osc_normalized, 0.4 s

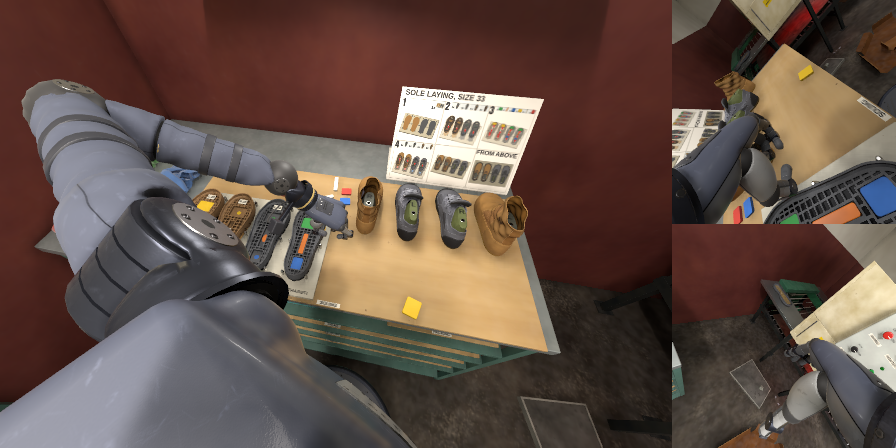R 423 -421 364, 0 0 -100, 91 -42 0, 96, tips 15 -12 123, 21 106 124, 4 106 125, -13 107 122, -28 104 102. L 358 318 90, 10 5 -99, -53 85 -1, 13, tips 17 -27 107, 17 -67 108, 6 -43 74, -10 -40 66, -21 -39 59. Base. Head 45 53. Camera 103 52 643, 42 42 -80, 70 -71 0

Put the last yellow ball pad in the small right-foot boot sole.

[0.000, 0.000, 0.000, 0.000, 0.000, 0.000, -1.00, 0.000, 0.000, 0.000, 0.000, 0.000, 0.000, 0.000, 0.000, 0.000, 0.000, 0.000, 0.000, 0.000, 0.000, 0.000, 0.234, -0.507, -0.055, -0.017, 0.066, -0.165, 0.56, 0.002, 0.027, 0.000, 0.002, -0.026, 0.000, 0.000, 0.000, 0.000, 0.000, 0.000, 0.000, 0.000, 0.000, 0.000, 0.000, 0.000, 0.000, 0.000, 0.000]
